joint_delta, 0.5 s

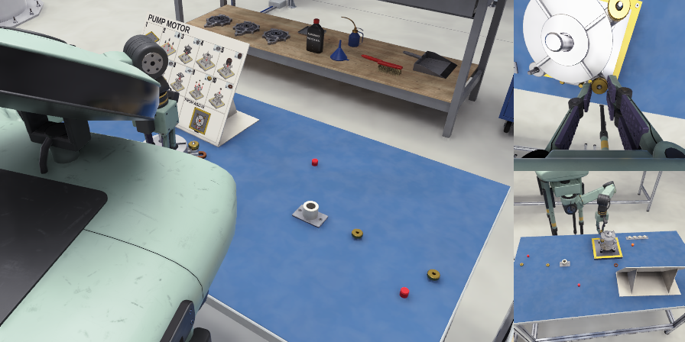R joints -86 108 64 119 61 103 -35, 566 132 162, 0 -1 -100, -9 -100 1, 24. Torso joints 617. Base. Camera -195 -334 796, 76 24 -61, 30 -95 0

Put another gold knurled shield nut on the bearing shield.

R499500498502503498512515 B500500500
